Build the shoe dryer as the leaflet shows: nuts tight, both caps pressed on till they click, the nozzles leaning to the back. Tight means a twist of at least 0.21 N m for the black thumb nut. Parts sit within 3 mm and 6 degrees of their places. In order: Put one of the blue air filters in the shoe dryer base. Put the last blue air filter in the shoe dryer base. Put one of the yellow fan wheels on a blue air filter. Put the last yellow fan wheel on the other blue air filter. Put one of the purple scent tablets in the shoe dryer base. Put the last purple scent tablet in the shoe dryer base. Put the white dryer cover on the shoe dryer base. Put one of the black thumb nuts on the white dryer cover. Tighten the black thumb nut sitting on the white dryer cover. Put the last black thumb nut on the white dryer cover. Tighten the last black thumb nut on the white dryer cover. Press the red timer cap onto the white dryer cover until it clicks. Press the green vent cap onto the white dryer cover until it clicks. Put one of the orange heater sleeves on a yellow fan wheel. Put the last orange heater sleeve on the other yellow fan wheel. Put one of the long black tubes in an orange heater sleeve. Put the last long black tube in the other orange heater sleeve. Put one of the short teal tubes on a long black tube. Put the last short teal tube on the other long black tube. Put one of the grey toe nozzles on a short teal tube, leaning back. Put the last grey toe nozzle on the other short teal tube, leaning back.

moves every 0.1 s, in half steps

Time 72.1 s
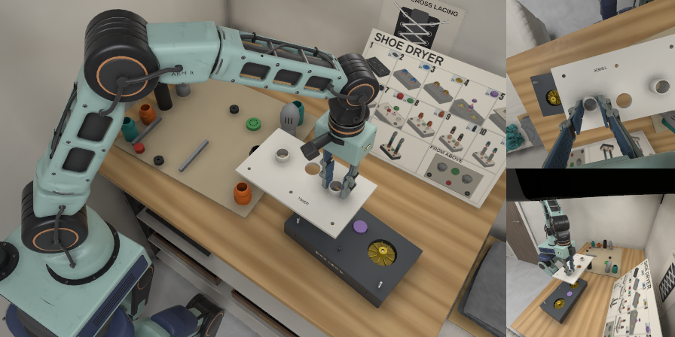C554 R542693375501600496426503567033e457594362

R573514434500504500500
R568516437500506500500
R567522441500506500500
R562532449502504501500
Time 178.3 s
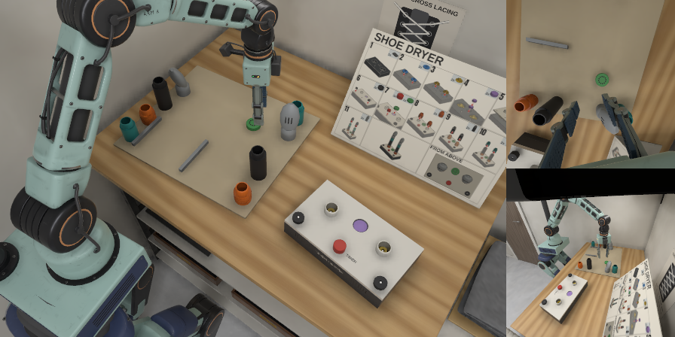C554 R499709449498600500514501599054e440600397

R474556557502492501500
R482554540502494501500
R493542519
R500528506501498498500
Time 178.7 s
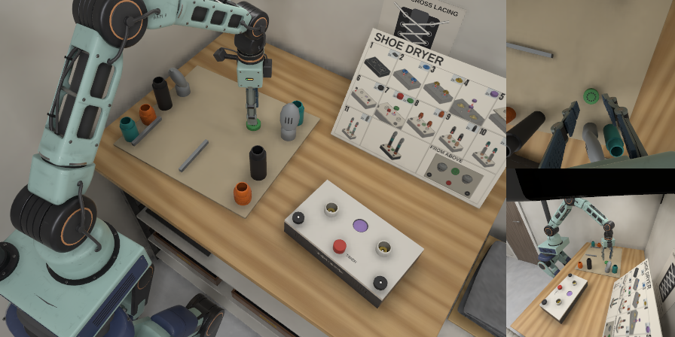C554 R495720458498600500509501600054e441607405

R500514500
hold
hold
R500500500
R500502500
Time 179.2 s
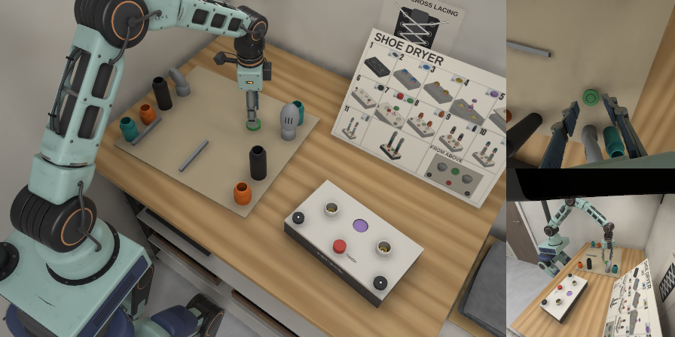C554 R495722459498600500509500600054e441607405

R500512500
R500522500
R500528500
R500528500502500501500
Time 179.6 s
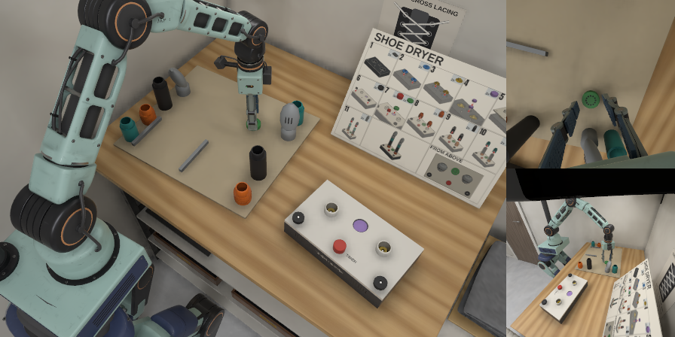C554 R495726459498600500509501600054e442609406

R500522500
R500516500
hold
R498504499
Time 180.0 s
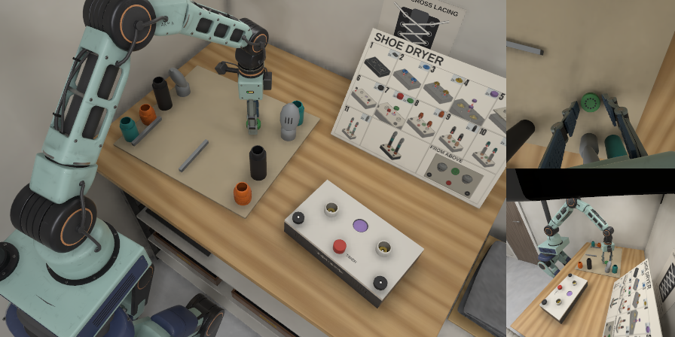C554 R495730459498600500509500600054e443611407

R498500499500500500475
hold
hold
hold
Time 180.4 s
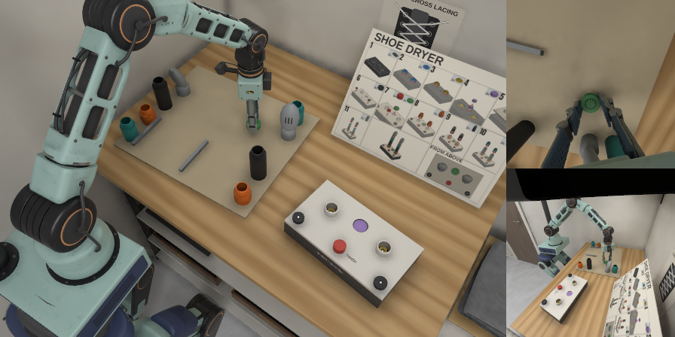C554 R495730459498600500509500600040e443611407

hold
hold
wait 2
R500482500
R503464497
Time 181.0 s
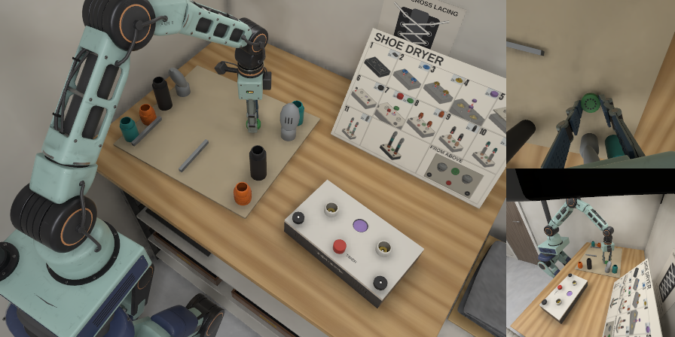C554 R495728459498600500509500600040e443610407

R512448477
R525442453
R537446430
R544458416
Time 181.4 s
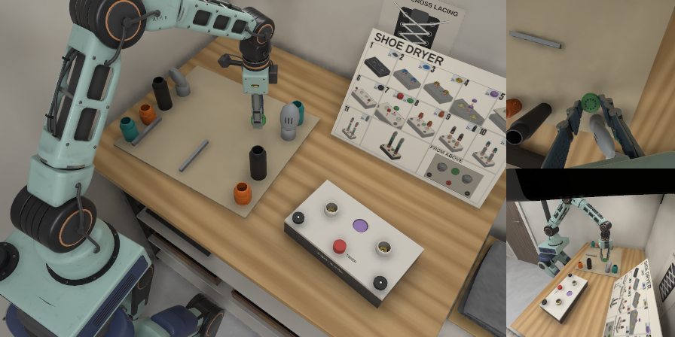C554 R500717449498600501509499600040e442603399

R550468411498498499500
R557472409
R560478411
R565482415
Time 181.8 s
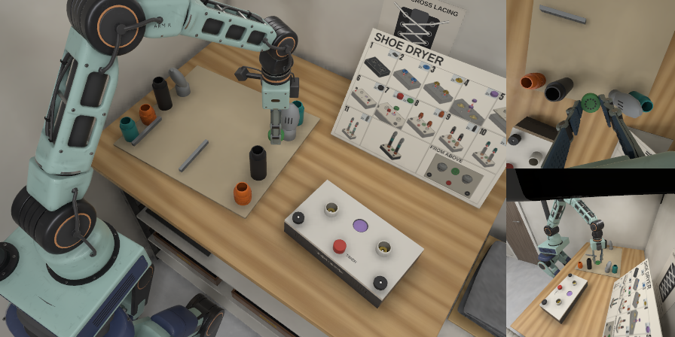C554 R512710429499600500508500600040e446598389

R567486415
R568490418
R570492420500498500500
R570492420
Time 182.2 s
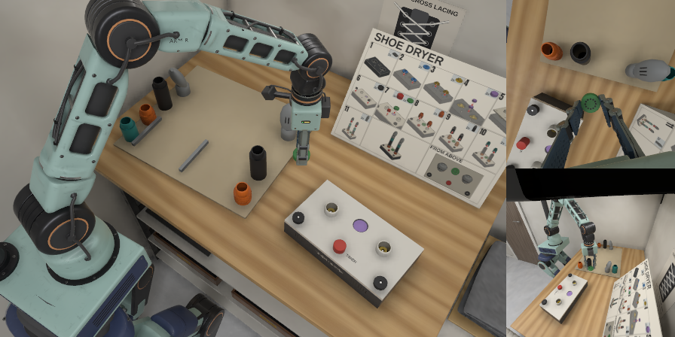C554 R525708413498600500508500600040e453599382

R570494420
R567496424
R566500419
R563502414
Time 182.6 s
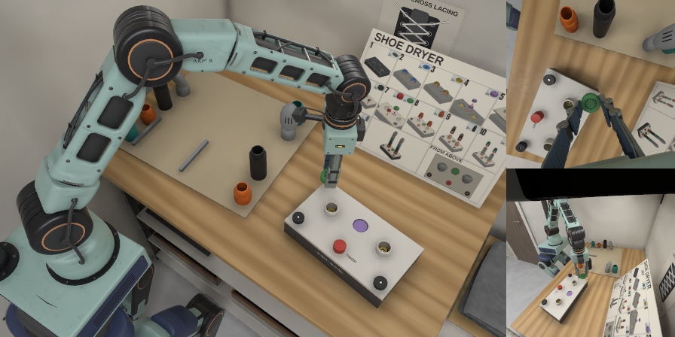C554 R541707393498600500507500600040e462603376

R558510412
R552518416498498499500
R543526430
R533530448
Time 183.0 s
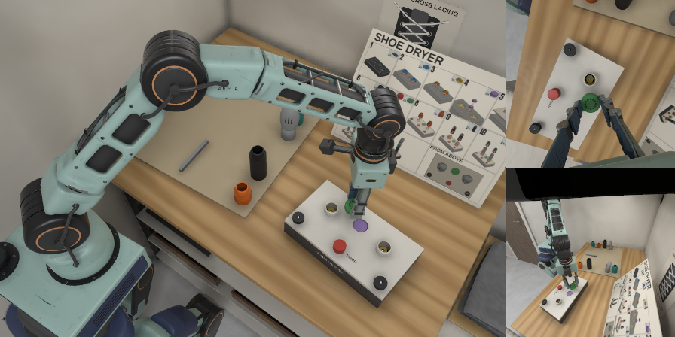C554 R553710375497600500506500600040e471608370

R519526469
R510522484
R504512495
R500504500
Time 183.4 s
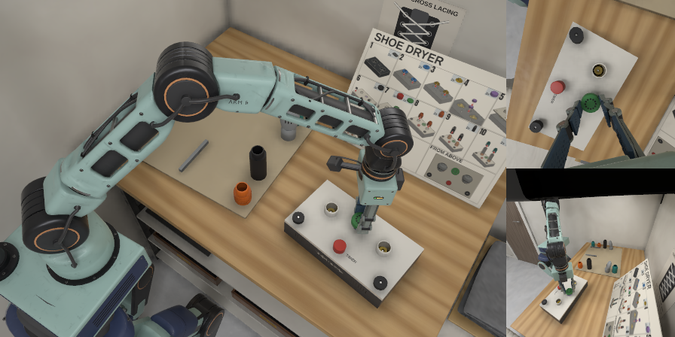C554 R556715370498600500506501600040e474611368

hold
hold
R503504499
R505510498
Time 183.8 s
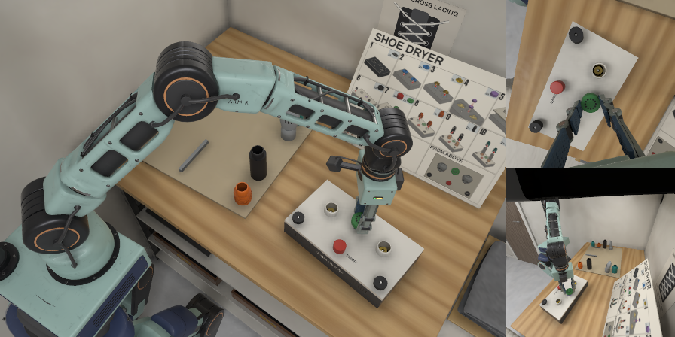C554 R555715370498600500506501600040e475611368

R505514498
R503514499
R500510500
hold
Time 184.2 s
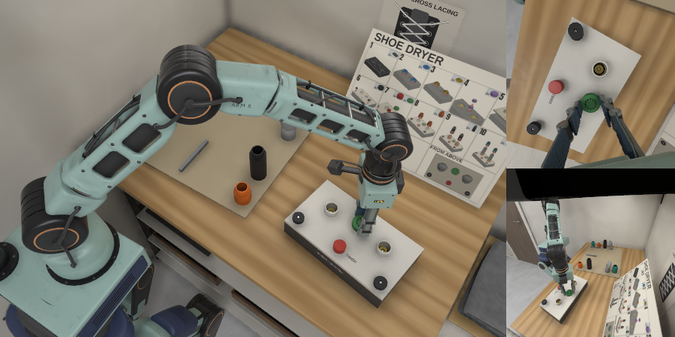C554 R556718370498600500506500600040e476613368

hold
R500510500
R500514500
R500518500
R500520500
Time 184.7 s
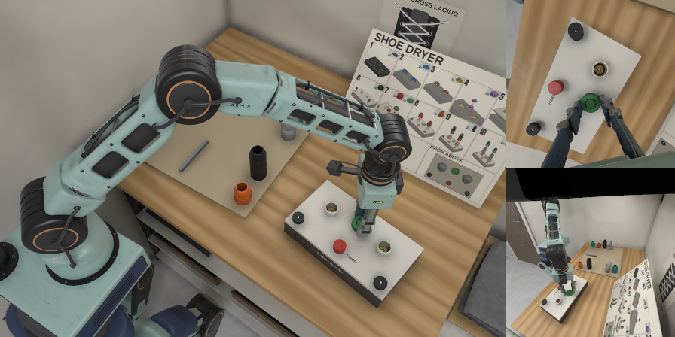C554 R556718370498600500506500600040e476613368

R502520501500500500500
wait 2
R502512501
R502506501500500500514
R503504499500500500510
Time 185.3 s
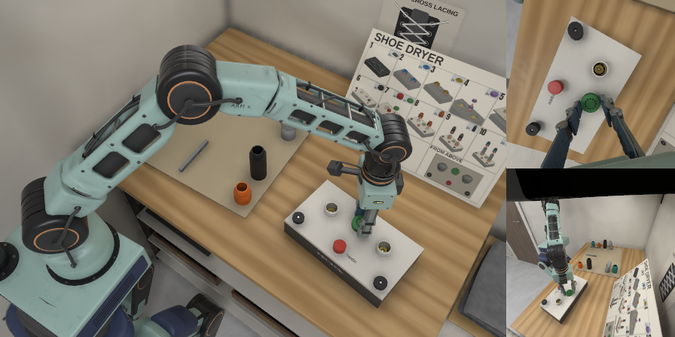C554 R556718370498600500506500600046e476613368

R500502500
hold
R500496500
R500482500
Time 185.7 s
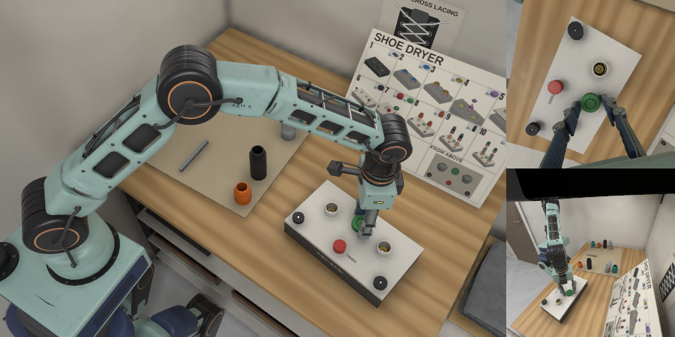C554 R556718370498600500506500600050e476612368

R496466501500500500505
R475456506
R449456514
R422466518500498500500
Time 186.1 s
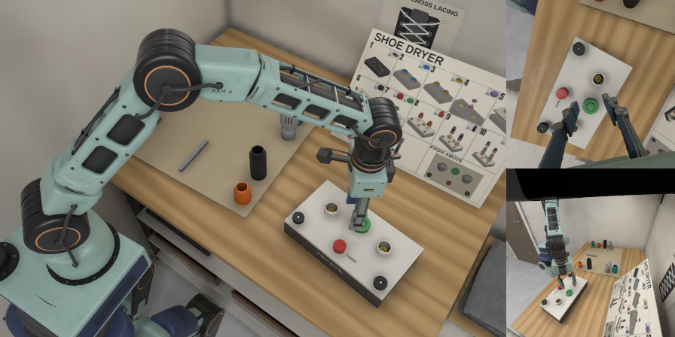C554 R548709372499600500506500600055e469605368

R406480521
R399492529499498502500
R400498538
R400502546499498502500
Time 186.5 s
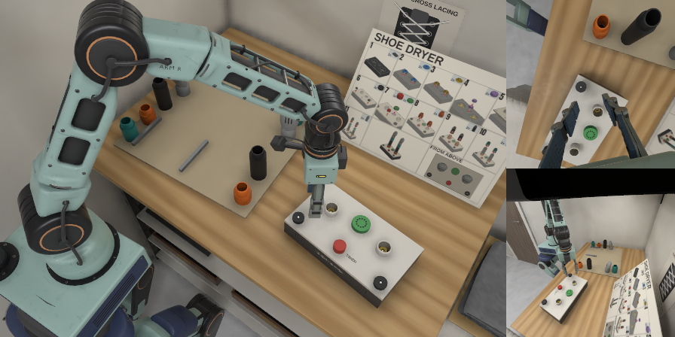C554 R526707379499600500504500600055e453593369

R403502549499498502500
R403506549499498502500
R405510548499498502500
R407514544499496502500
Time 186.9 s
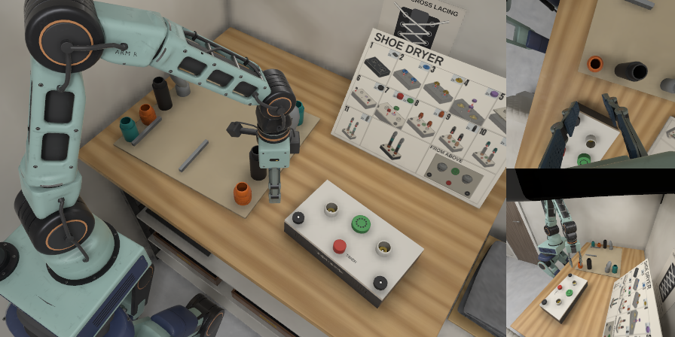C554 R505709390499600499503501600055e439587369

R412516540
R425520533501498503500
R440522526
R463524515
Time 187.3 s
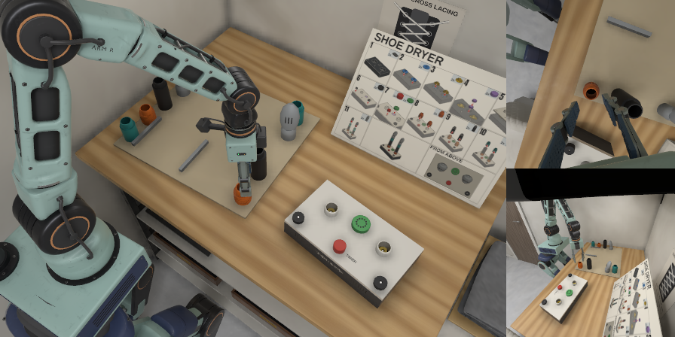C554 R490713397499600500501500600055e431584368

R483522507
R495514502
R497504501
hold
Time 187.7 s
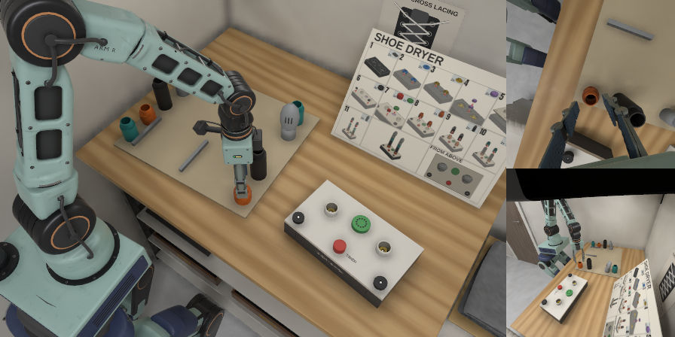C554 R488716397498600500501500600055e432585369

hold
R500518500
R499538502
R499550502
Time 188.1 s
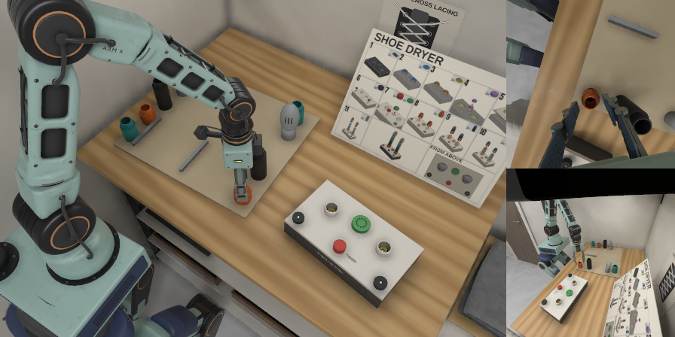C554 R488721398498600500501500600055e434586371

R500550500
R500540500
R500524500
R498512499
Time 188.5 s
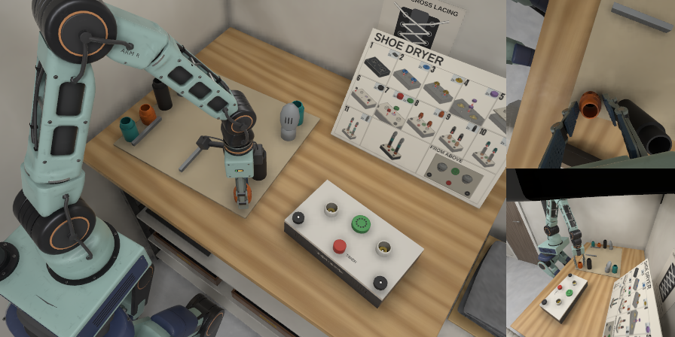C554 R488729398498600500501500600055e440589376

hold
hold
R499498502500500500475
hold
